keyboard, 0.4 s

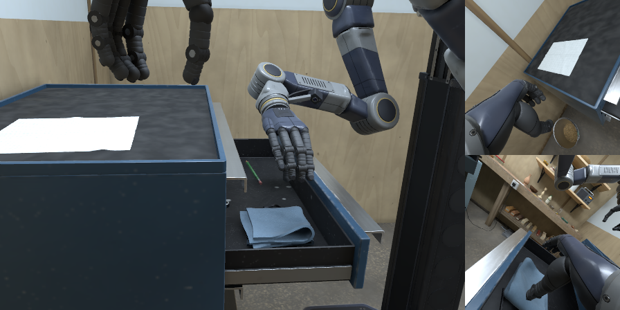R 125 261 684, 7 92 -38, 16 -39 -91, 96, tips 15 -10 123, 21 103 125, 4 104 125, -12 104 122, -27 98 106. L -67 40 393, 1 100 0, 92 -1 -40, 45, tips 15 -17 124, 21 -76 126, 4 -76 125, -12 -77 122, -28 -79 109. Camera 373, 1 31 95, 100 -2 0

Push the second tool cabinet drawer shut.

R> d38 r22 w24 i3 q4 l3 x36 thumb 0 15 0 index 0 -8 0 middle 0 -14 0 ring 0 -12 0 little 1 -2 -1
